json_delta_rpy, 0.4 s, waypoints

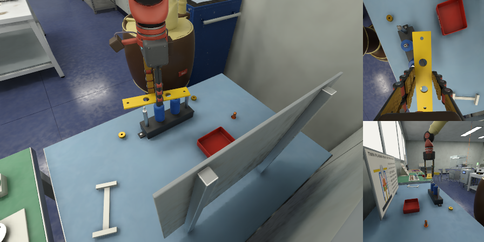R 444 -342 1018, 0 1 -100, 92 -39 -1, 39. Camera 785 -570 1377, -46 45 -76, 67 74 4

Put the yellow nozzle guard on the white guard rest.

{"arm": {"position": {"x": 36.1, "y": -91.0, "z": -17.0}, "rotation": {"roll": -0.3, "pitch": -0.3, "yaw": -25.8}, "grip": 0.23}}
